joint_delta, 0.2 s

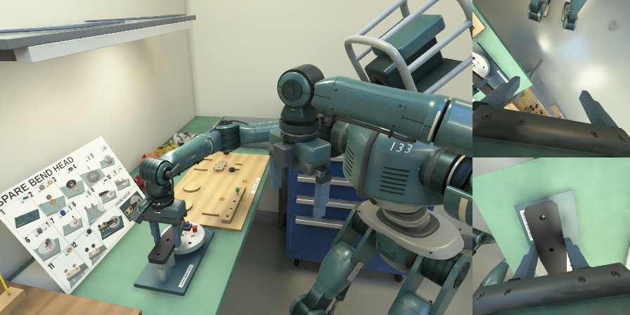R joints 85 34 -81 64 -96 94 -14, 588 -252 98, 0 0 -100, 69 -72 0, 48. L joints 128 20 -97 88 -55 97 -112, 415 46 327, 0 0 -100, 0 100 0, 110. Torso joints 331. Base. Camera 779 442 662, -46 -78 -43, -85 53 -4

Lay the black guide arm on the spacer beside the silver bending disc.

R497498498496500501498490 L500501500502500500501500
